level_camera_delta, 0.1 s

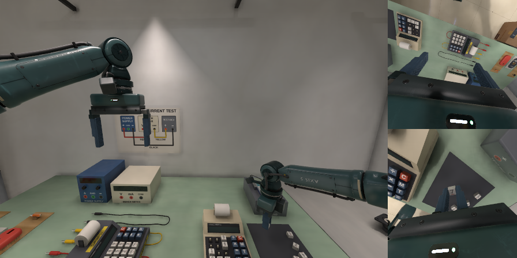R 270 443 443, 0 100 1, 70 -1 72, 17. L -183 104 354, 0 100 0, -100 0 -5, 110. Base. Camera 511, 0 20 98, 100 0 0

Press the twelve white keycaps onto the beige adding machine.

R434486490499530501491 L500500500 B500500500
